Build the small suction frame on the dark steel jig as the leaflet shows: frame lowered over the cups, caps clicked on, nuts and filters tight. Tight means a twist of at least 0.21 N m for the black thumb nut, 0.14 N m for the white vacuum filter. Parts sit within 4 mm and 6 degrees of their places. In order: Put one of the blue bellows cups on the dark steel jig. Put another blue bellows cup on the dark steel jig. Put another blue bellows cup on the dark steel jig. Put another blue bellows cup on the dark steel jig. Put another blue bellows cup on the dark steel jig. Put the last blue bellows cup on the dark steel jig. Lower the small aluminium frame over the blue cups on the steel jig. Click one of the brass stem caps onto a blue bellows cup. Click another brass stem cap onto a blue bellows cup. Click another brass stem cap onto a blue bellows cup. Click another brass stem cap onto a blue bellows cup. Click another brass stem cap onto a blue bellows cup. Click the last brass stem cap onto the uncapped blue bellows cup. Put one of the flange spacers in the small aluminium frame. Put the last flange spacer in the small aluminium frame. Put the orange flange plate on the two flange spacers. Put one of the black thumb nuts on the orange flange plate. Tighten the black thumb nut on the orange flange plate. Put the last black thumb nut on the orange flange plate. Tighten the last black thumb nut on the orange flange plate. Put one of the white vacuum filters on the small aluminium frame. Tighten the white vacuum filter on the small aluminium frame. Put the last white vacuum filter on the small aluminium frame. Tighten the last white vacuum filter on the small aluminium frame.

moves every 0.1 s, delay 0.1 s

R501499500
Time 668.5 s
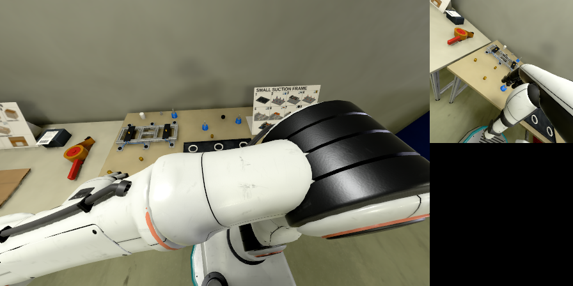C551 R419626284500600500480500598136t521485675i530648677m506649678r482650673l460647646e528531269

hold
Ri501500500m501500500r500485502l500497502
R501500501i503500500m502500500r501441491l502469509
Ri503500500m503500500r502417458l509424494
Rr503431425l510414454
Rr502469435l506446436
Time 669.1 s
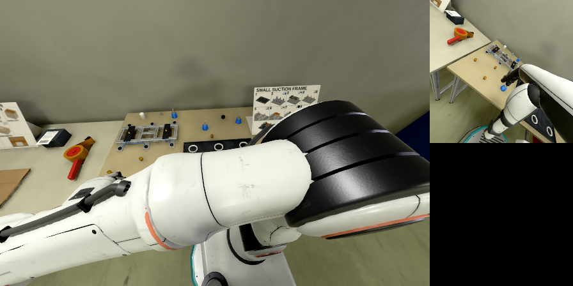C551 R419626284500600500480500598136t521485675i533648677m508649678r484572646l466587649e528531269

Rl501487452
Rr501500492l499502479
Ri501500500r501500497l501500495
Rl501500497 B500503500
Rl501500497 B501510498
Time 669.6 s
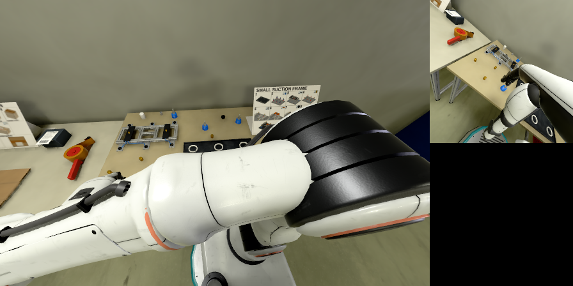C551 R419626284500600500480500598136t521484675i534648677m509649678r486557595l469554588e528531269

Rl501501498 B503521496
Rl501501498 B505531495
B506540494
B506548492
B507555490
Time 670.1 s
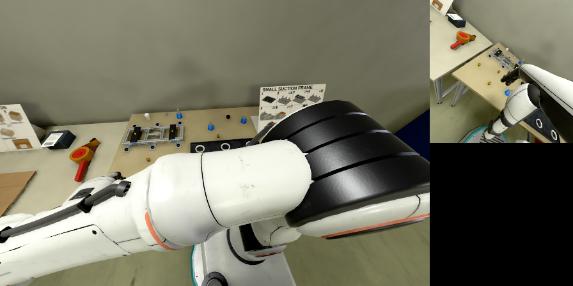C551 R419626284500600500480500598136t521484675i534648677m509649678r486557594l470556584e530531269

B508560490
B509564489
B509566489
B509566489
B509565489
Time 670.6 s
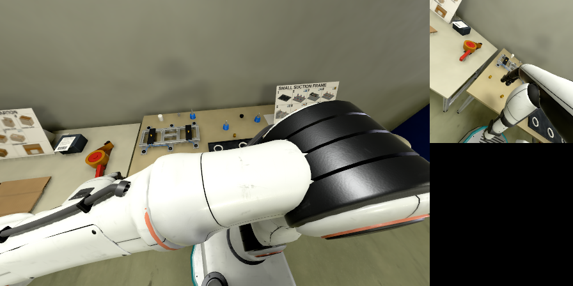C551 R419626284500600500480500598136t521484675i534648677m509649678r486557594l470556584e528531269

B509563489
B508559490
B507552491
B506545492
B505537494
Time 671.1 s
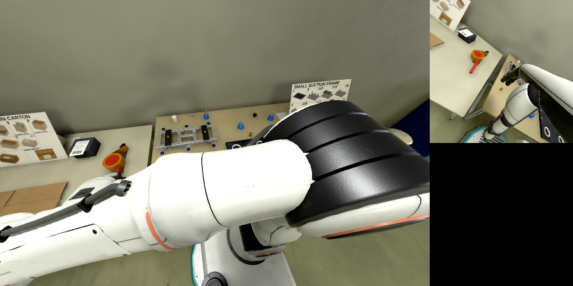C551 R419626284501600500480500598136t521484675i534648677m509649678r486557594l470556584e531531269

B504528495
B502518497
hold
hold
hold
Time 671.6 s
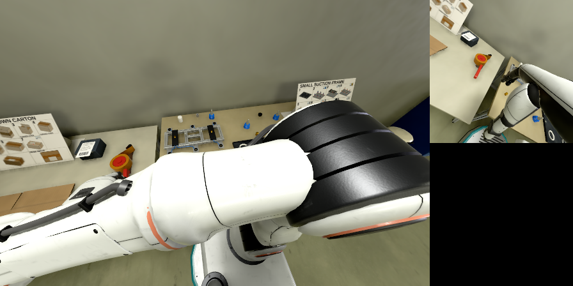C551 R419626284501600500480500598136t521484675i534648677m509649678r486557594l470556584e529531269

hold
hold
R506501513500501500500t500505501i500492501m500495500
R512502527500502500500t500510501i500487501m500489500
R518504541500504500500t500511501i500487500m500488500
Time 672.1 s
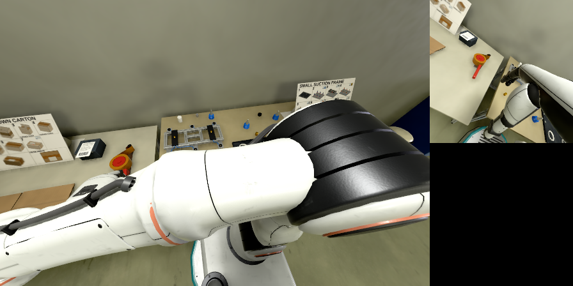C551 R421626290501600500482500598131t521490676i534640678m509644678r486557594l470556584e530531270

R522505549500505500500t500513500i500489500m500488500
R524506552500505500500t500512500i500488500m500488500
R524505551501505501500t500512500i500487500m500488500
R524506550502505500500t500513500i500488500m500488500
R525508550502505500500t500512500i500488500m500488500
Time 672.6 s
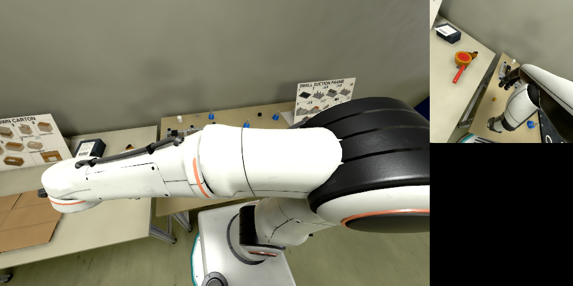C551 R433630316500600499490501600091t522509677i534620678m509624678r486557594l470556584e537531270

R524510550502505500500t500511500i500488500m500488500
R524509551502505500500t500510500i500495500m500488500
R524508550502506500500t500509500i500495500m500495500
R523507550502506500500t500502500m500495500
R521507550502505500500t500502500
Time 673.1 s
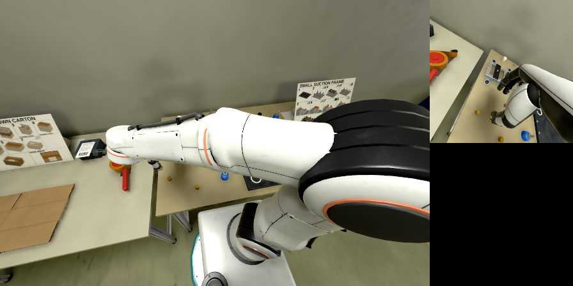C551 R444634341500600498499502600064t522524677i534608678m509610678r486557594l470556584e537531269

R521507552502505500500t500501500
R522507552502505500500t500509499i499495499m500496499r500501497l500500497
R522506551502505500500t500501500i500499500m500499500r499500500l500499500
R522506552502505500500i500501500m500501500r500500501l500500501
R521506554502506500500r500500502l500500502
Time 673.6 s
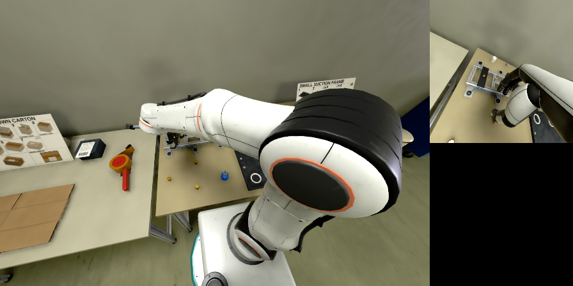C551 R455639372500600498508502600058t522527676i534605678m509606678r486557593l470555584e527531276

R521506552502506499500t500499500
R521508550502505499500
R521508547502505500500
R522506547502505500500
R522505548503505500500
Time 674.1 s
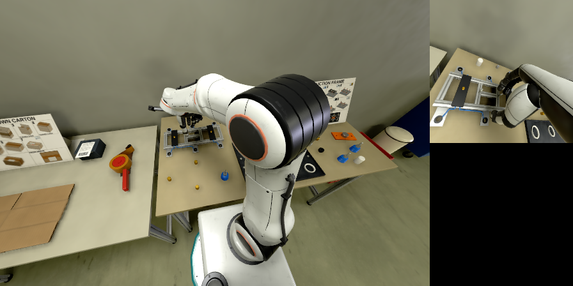C551 R466643399500600498518502598060t521526676i534607678m509607678r486557594l470556585e520534291

R523506550503505500500
R523506551502505500500
R523506551502505500500
R522507550502505499500
R522508551502505500500
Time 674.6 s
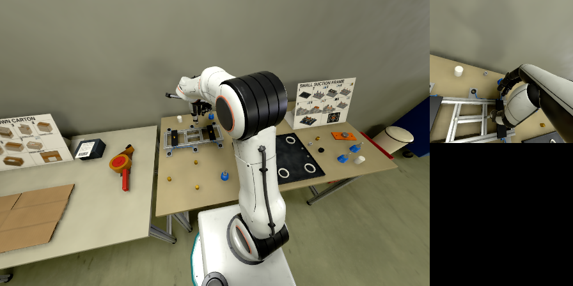C551 R478647427500600498527502596060t521526676i534607678m509607678r486557594l470556585e516542309

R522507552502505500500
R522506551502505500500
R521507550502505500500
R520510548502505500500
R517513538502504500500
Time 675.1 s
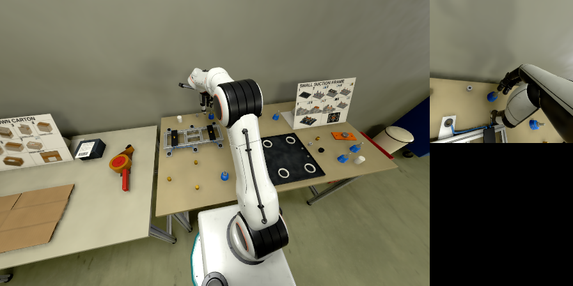C551 R489652454500600498535502594060t521526676i534607678m509607678r486557594l470556585e514557329

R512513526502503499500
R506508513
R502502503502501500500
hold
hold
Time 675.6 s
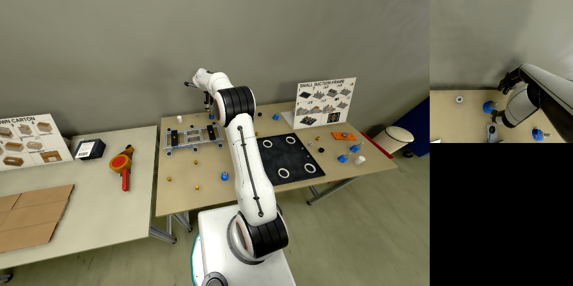C551 R492656462500600499538501592060t521526676i534607678m509607678r486557594l470556585e514562334

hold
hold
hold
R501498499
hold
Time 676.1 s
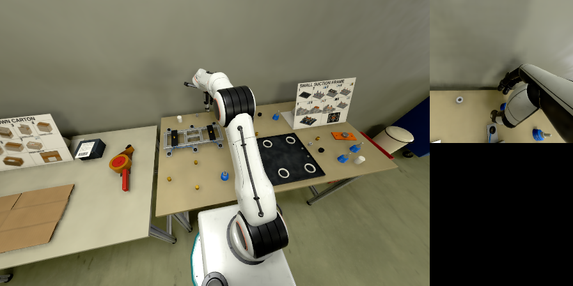C551 R492656462500600500538500592060t521526676i534607678m509607678r486557594l470556585e514562334

hold
hold
R508493494
R518488487
R529488479
R535495478
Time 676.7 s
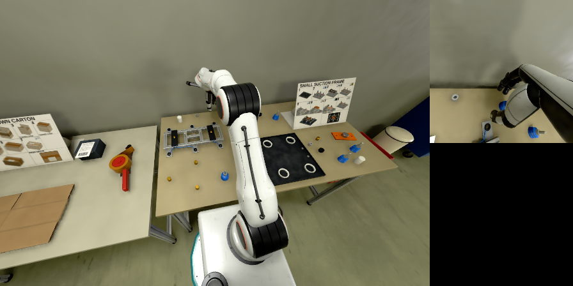C551 R499652457500600500538500592060t521526676i534607678m509607678r486557594l470556585e518556329

R538500497
R536503518
R528509523
R519511515
R510506506
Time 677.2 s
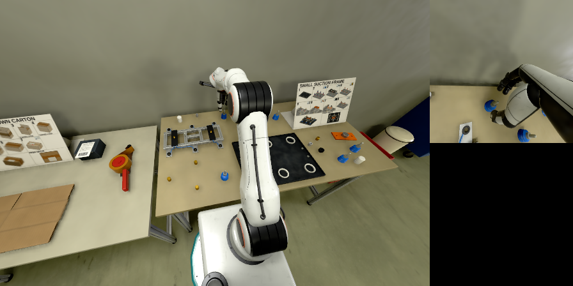C551 R515656462500600499538501592060t521526676i534607678m509607678r486557594l470556585e524558333

hold
hold
hold
R500511497
R501523496
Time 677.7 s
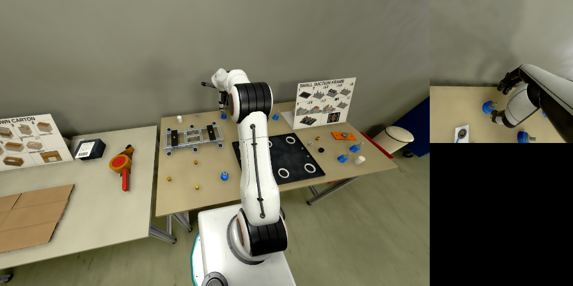C551 R516657462500600500538500592060t521526676i534607678m509607678r486557594l470556585e524559333

R502533496
R501533498t500503500i500498500m500497500
R501527498t500505500i500495500m500495500
R500517499
R500506499t500504500i500495500m500495500
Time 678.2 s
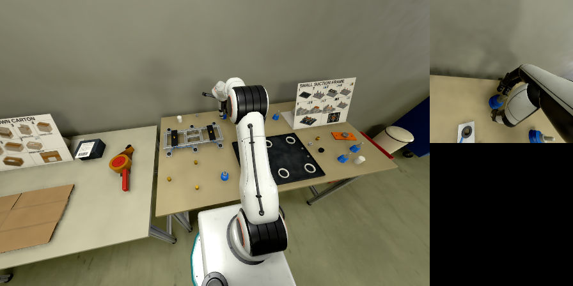C551 R517673461500600500538500592052t522530676i534603678m509603678r486557594l470556585e523563337

Rt500504500i500495500m500495500
Rm500495500
Rt500504500i500495500m500495500
Rt500504500i500496500m500495500
Rt500504500i500495500m500495500
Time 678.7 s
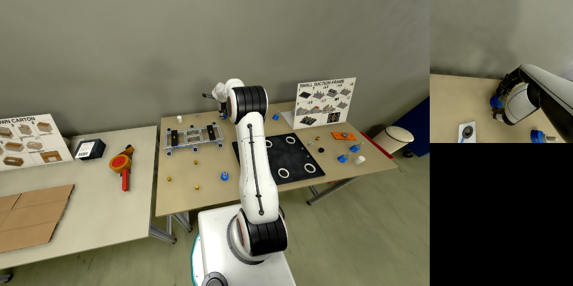C551 R516673461500600500538500592041t522534677i534596678m509596678r486557594l470556585e523563337

Rt499504500i500495500m500495500
Rt499504500i500495500m500495500
R501498499t500499500i500495500m501500500
R502490494t500504499i500498499m500498499
R505482487t501514496i499496498m500494497r500500496l501500497
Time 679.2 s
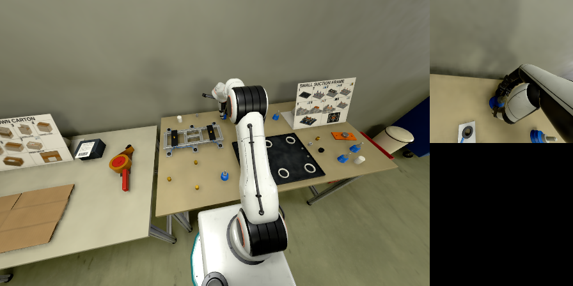C551 R517672460500600500538500592033t521536677i534590678m509592678r486557594l470556585e524562336

R511481472500501500500t502523494i499493497m499491496l501501496
R517487458500502500500t502519495r500500496
R521492450500502500500t501518496i499491498m500491497r500500496l501501496
R522494447499502500500t501520494i498490497m500490496r500500496
R521495448t502522494m500489496r500500496l501501497
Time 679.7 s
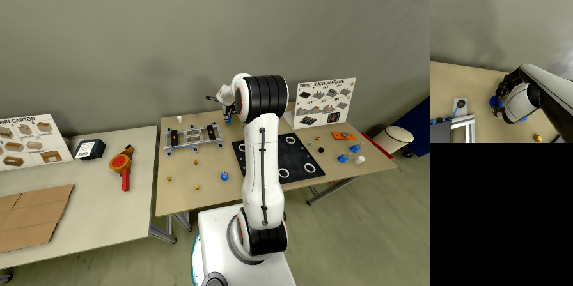C551 R524666442500600501540499591030t522540676i534590678m509591677r486557588l470557579e527549323

R520495449498502500500i498490497r500501496l500501497
R519497449r499501496l500501497
R518498448498502500500
R519498447t501521494r499501497l500501497
R520497446499502500500
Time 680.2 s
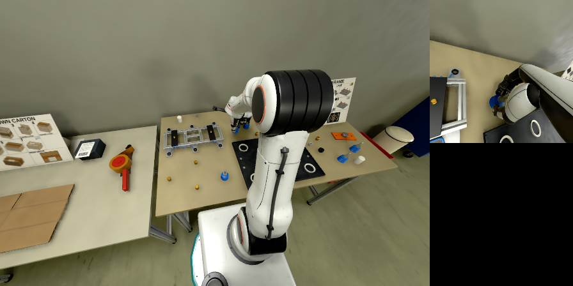C551 R536664411500600501543499590029t522540676i534590678m509591677r486558582l469558574e532535298

R520498446
R519501449498502499500r500502498l500501499
R515507461
R509512474
R504510488
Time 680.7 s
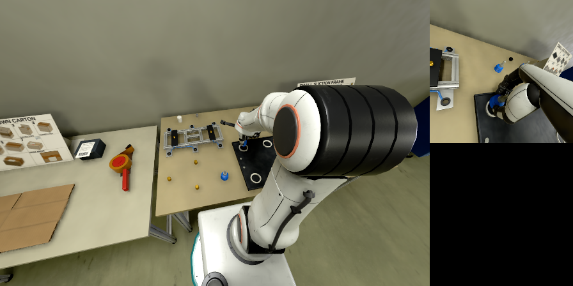C551 R544665389500600501546499589029t522540676i534590678m509591677r486560580l469560572e534531281

R501504496
hold
hold
hold
hold
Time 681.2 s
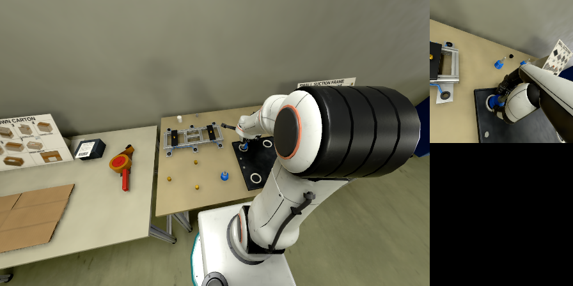C551 R545667387500600500546500589029t522540676i534590678m509591677r486560580l469560572e534531281

R501503502
R501506503
R500505502
R500502500
R500506499
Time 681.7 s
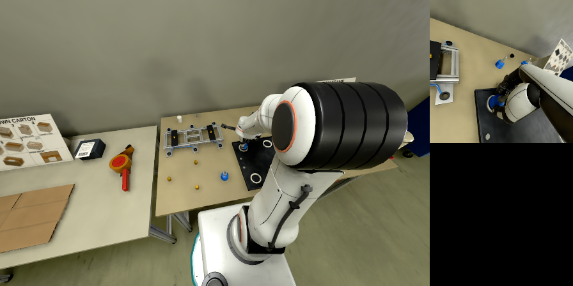C551 R545669388500600499546500589029t522540676i534590678m509591677r486560580l469560572e534532284

R501511499
R501508500
hold
hold
R501500499t501517496i499493498m500492498r500501500
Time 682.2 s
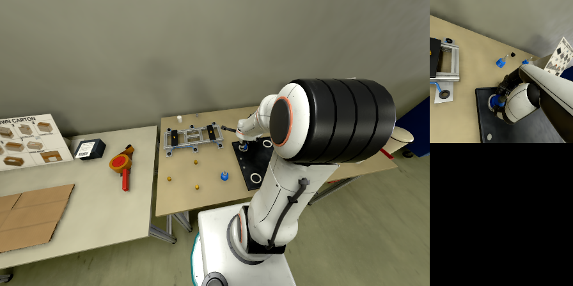C551 R545672389500600500546500589029t521540676i534590677m509591677r486560580l469560572e534532286

R501498499t500506499i500498499m500497499
Rt500499500i500501500m500501500r500499500
Rt500499500i500501500r500499500
Rt500498500i500502500m500502500
R501497500t500498500i500502500m500502500
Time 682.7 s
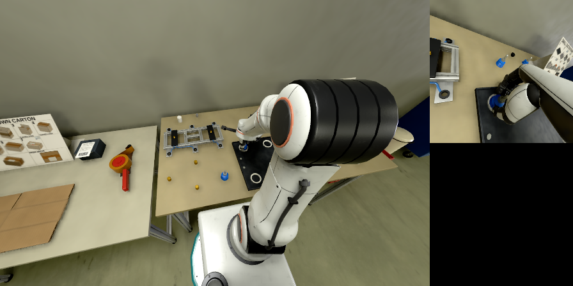C551 R545671388500600499546500589034t521537676i534592677m509593678r486559580l469560572e534532286

R501486500t500495500i500507500m500507500r500500502l500499502
R500474499t500491500i500511500m500511500r500497504l500500504
R501461500t500493500r500498508l500498505
R502456504t500499500i500502500m500502500r500499506l501497508
R506466521t500497500i500504500m500504500r500500504l502496505
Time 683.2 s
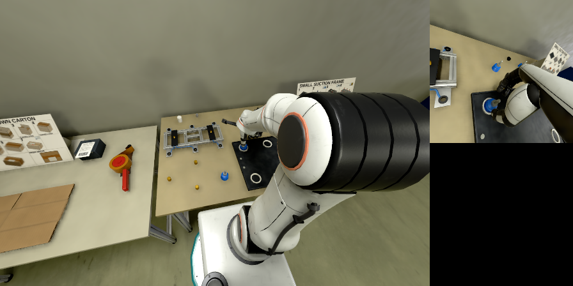C551 R546656389501600500546499589053t521529676i534603677m509604678r486557587l469557579e534531274

R510482540t500497500r500500503l501499503
R510495549r500500503l501500503
R509499550i500502500r500500503
R510500549r500500503
R512500548502501500500r500500503
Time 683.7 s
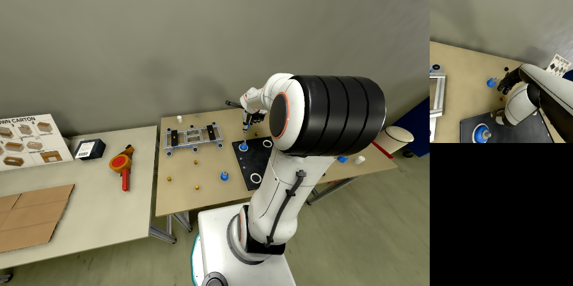C551 R550651414500600498546502589059t521526676i534607677m509607678r486557592l470556584e535534294

R513501549
R512503548
R510506537
R508509523l500499501
R505505510
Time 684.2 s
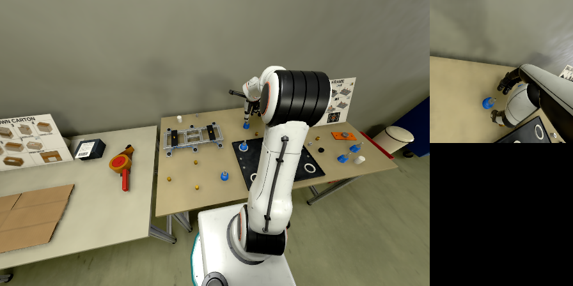C551 R555655435500600498546502589060t521526676i534607677m509607678r486557594l470556584e538542313

hold
R500499499
hold
R499502500
R499512499
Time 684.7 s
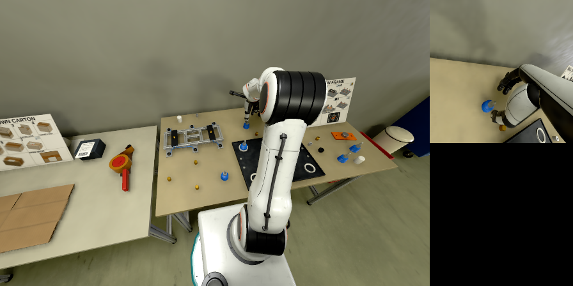C551 R556655436500600500546500589060t521526676i534607677m509607678r486557594l470555585e538542314

R498525498
R499534498
R501533498t500502500i500499500m500498500
R502526498t500505500i500496500m500495500
R501516500
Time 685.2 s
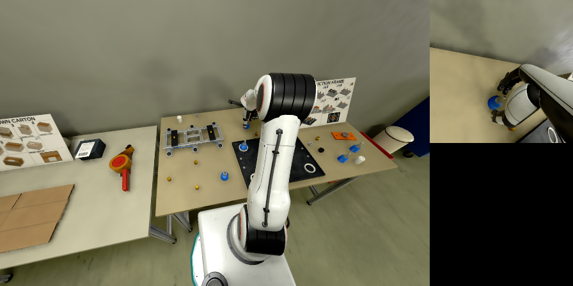C551 R556671436500600500546500589056t521528676i534606677m509605678r486557594l470555585e538547320

R500507500t500504500i500496500m500495500
Rt500503500i500497500m500496500
Rt500503500i500497500m500496500
Rt500503500i500497500m500496500
Rt500503500i500497500m500496500
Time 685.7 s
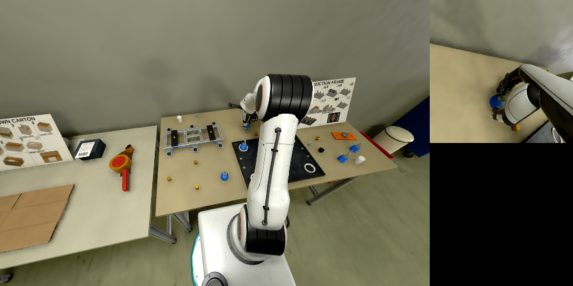C551 R556673436500600500546500589044t521534676i534600677m509598678r486557594l470555585e538548322

Rt500503500i500497500m500496500
Rt500504500i500497500m500496500
Ri500497500m500495500
Rt500504500i500497500m500495500
Rt500499500i500497501m500501500
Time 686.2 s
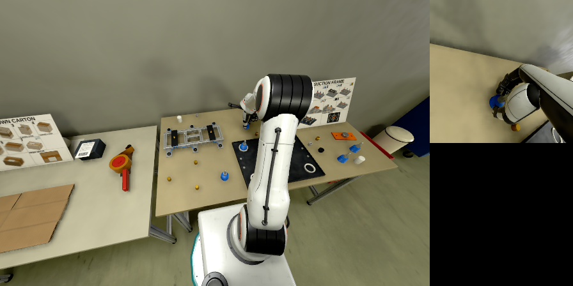C551 R556673436500600500546500589035t521538677i534595677m509592678r486557594l470555585e538548322

Ri500497501m500501500
Ri500496500
Ri500494500
Ri500494500
Rt500503499i499499499m500498499
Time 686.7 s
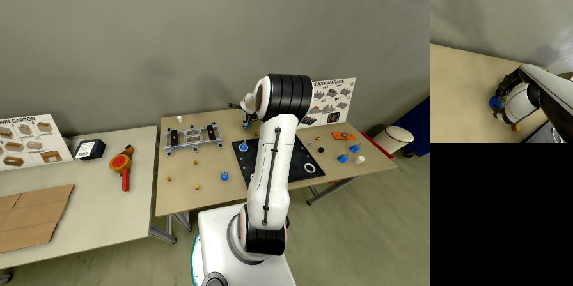C551 R556673436500600500546500589034t521536677i534590679m509593678r486557594l470555585e538548322

R501498499t501509498i499498498m500496498r499501496l501501497
R501491499t501513497i499497498m500495498r500500496l501501496
R502481497500501500500i499495499m500495499r500500496
R507473489500504500500t501513498i499493499m500494499r500500496l501501496
R514470479500506500500t501514497i499491498m500493498r500500496
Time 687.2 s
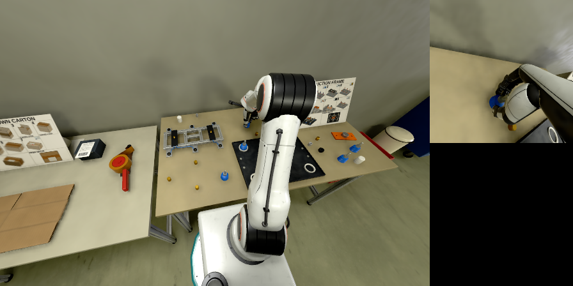C551 R557667434500600500549500587031t522539676i534591678m509592678r486557589l470556580e538545317

R520477470500506500500t501515497m499492497r500500496l501501497
R523487464499506500500t501518496i498490497r500501496l500501497
R525496461499506500500t501520495i498489497m499491496r500501496l500501497
R526500460499506500500t501521494i498489496m500490496r499501496l500501497
R527501459499506500500r499501497l500501497
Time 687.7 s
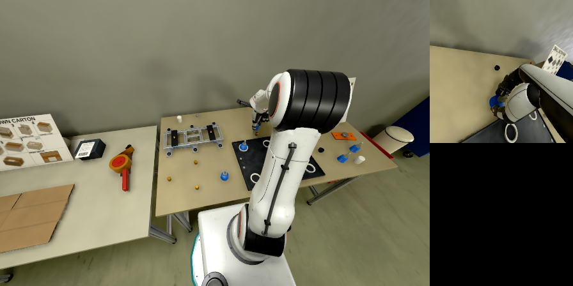C551 R568660418500600501558500582030t521540676i533590678m508591677r486558583l470558576e539538305

R527500460499505500500r499501497l500501497
R526503461499505500500
R524508464499506500500r500502499
R516515476499505499500
R509518488499503499500
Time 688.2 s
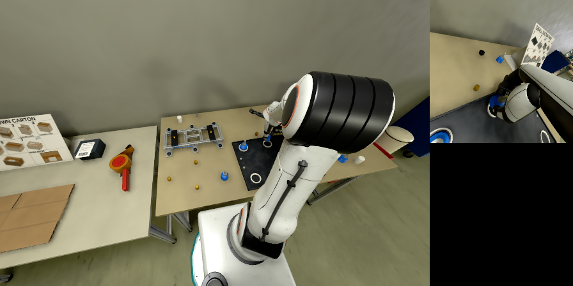C551 R582663398499600501566500575029t521540676i533590678m509591677r486560580l469559572e541534293

R503513496
R500504498499501500500t501514496i499492498m500493497r499501499
R499499499t501516496i499491498
Rt501514496i499493498
Rt501514497
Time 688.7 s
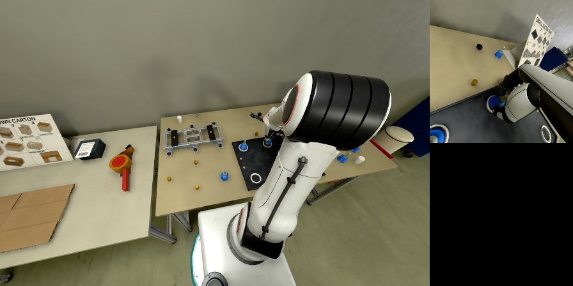C551 R583667396500600500567501574030t521539676i534590678m509591677r485561579l469559572e542535295

R501502499
R502504499
R501503499
R500502499
R499506499
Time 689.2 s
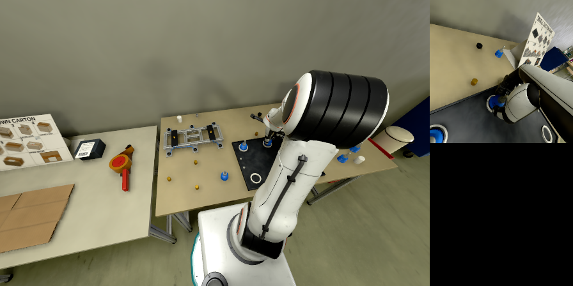C551 R584669396500600499567501574030t521539676i534590678m509591677r485561579l469559572e542535296

R500511499
R500508499
Rt501516496
Ri499493498
R499501499t501518496i499491498m500492498
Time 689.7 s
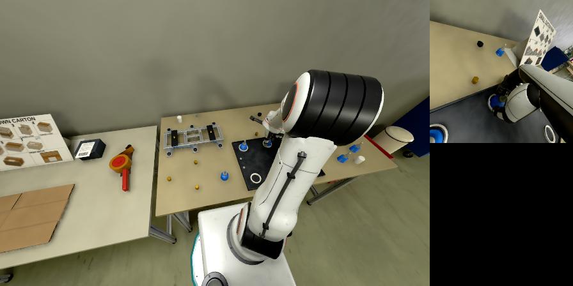C551 R584672396500600500567501574030t521539676i534590677m509591677r485561579l469559572e543536298

Rt502521494m500491497
Rt501516496i499492498m500493498
R500500499t500505499i499497499m500497499
R500498500t500499500i500501500m500500499l500500501
Rt500498500m500501500l500500501
Rt500498500i500502500m500502500l501500500
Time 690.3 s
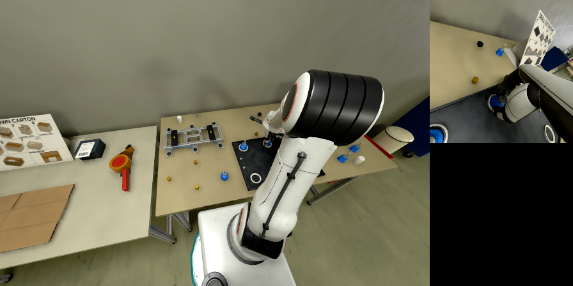C551 R584671396500600499567501574033t521537676i534591678m509592677r485561579l469559572e543536297

Rt500498500i500503500m500502500l501500500
R499497499t500495500i500508500m500506500r500499502l501499501
R499487499t501491500i500511500m500510500l500500504
R500474499t501493500i499509500m500509501r501497508l500499505
R500462501500501499500i499505500m500506501r500498505l502496506
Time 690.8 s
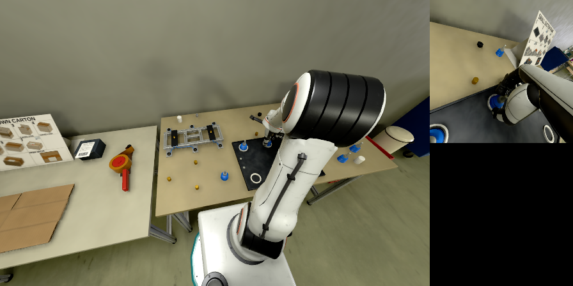C551 R584669396500600500568501574046t521532676i534599678m509599677r485560581l469559574e542535296

R501458505500502499500r501496506l501497507
R504468522500505499500t500497500i500504500m500504500r500498505l501499505
R508483540500508498500m500503500l500501504
R511494550499509497500t500498500r500500503l501500502
R511497551499509497500r500501502
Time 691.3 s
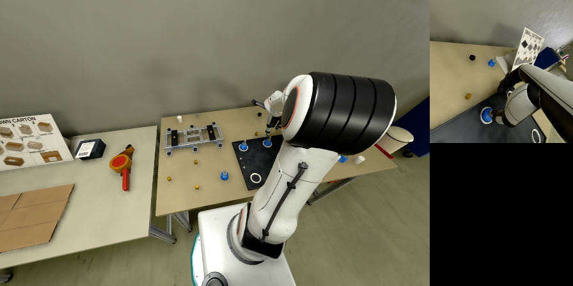C551 R586652408502600500574498567060t521526676i533607678m509607678r486556591l469556583e541536299

R509499551500509497500r500501502
R507500552501509497500l500500501
R509500552501509496500r500501501
R513499550501509496500
R519500547501508496500
